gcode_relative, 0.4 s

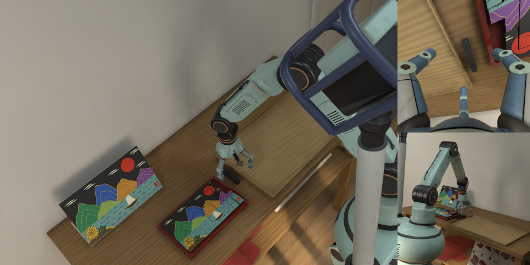R 451 139 63, 0 -5 -100, 80 61 -3, 113, tips 0 -65 147, 56 32 147, -56 32 147. Base. Camera -226 748 1221, 56 -40 -73, -69 -71 -13

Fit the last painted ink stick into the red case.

G91 G1 X1.0 Y-13.9 Z-6.5 A0.1 B2.0 C39.7 S113.5
